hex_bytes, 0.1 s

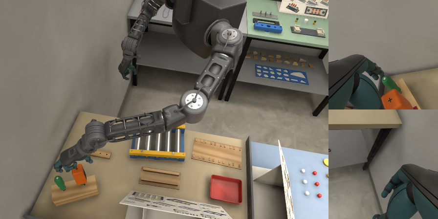R -137 1127 1171, 37 90 21, -79 43 -45, 23, tips 15 20 124, 15 73 126, 6 43 74, -10 40 66. L -294 955 477, 0 100 0, 95 0 30, 96, tips 16 12 123, 24 -104 125, 6 -103 125, -10 -40 66. Base. Camera 1211, 5 78 63, 100 -6 0

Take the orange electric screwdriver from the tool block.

800800800800800800C1D80080080080080080080080080080080080080080082D80080080000A7FC7B08097FF8608077FC865800800800800800800800
